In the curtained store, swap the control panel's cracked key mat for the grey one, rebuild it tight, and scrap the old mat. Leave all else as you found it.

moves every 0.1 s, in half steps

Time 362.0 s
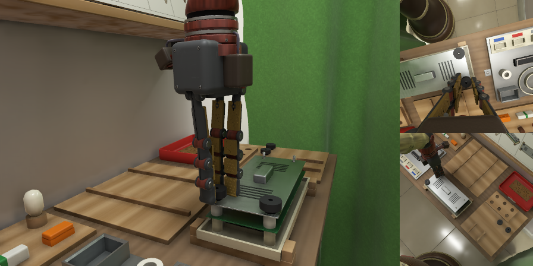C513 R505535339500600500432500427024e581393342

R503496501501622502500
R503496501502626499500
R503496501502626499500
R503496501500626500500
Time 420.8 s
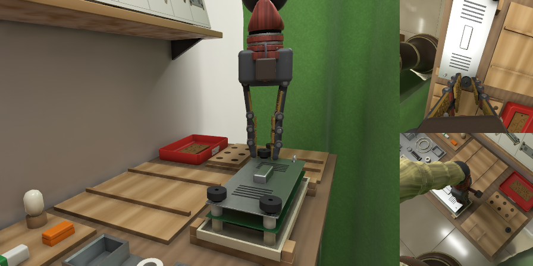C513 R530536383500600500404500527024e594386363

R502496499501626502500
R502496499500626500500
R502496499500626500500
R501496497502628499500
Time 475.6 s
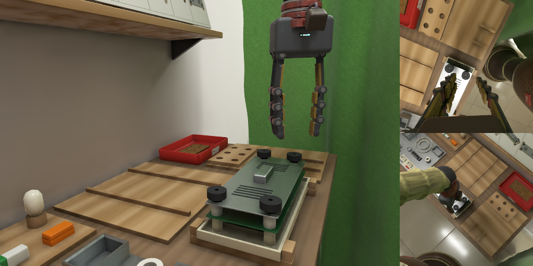C513 R543521376500600500600500499055e611374357

R531420485
R539444479
R536470482
R527486487
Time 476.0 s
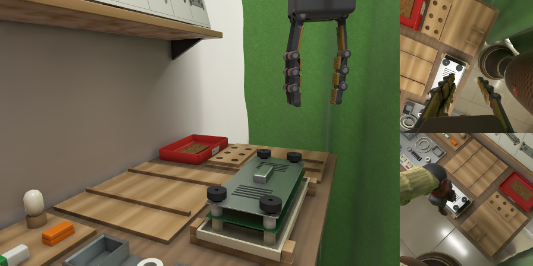C513 R549509373499600500600501499058e623368353

R515496493
hold
hold
hold
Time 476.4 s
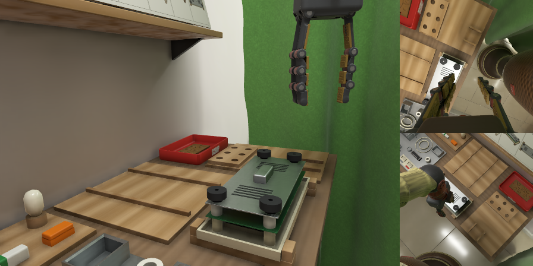C513 R551509372500600500600500499058e624367353

hold
hold
R503496501
R504496502
hold
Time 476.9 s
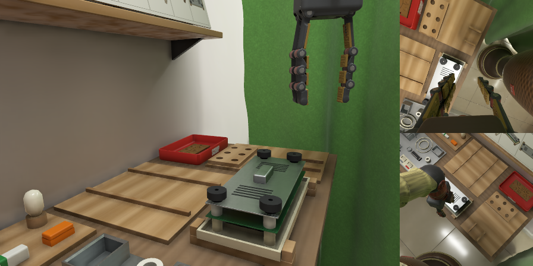C513 R551509372500600500600500499058e624367353

hold
hold
hold
hold
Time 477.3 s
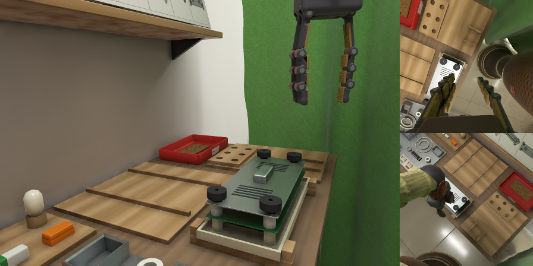C513 R551509372500600500600500499058e624367353

hold
hold
hold
hold
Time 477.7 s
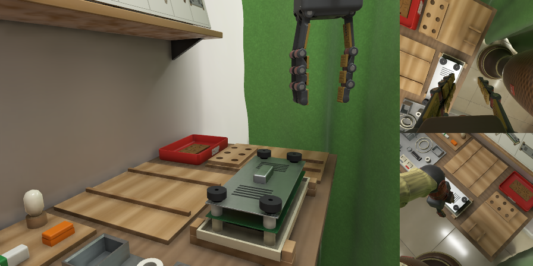C513 R551509372500600500600500499058e624367353

done
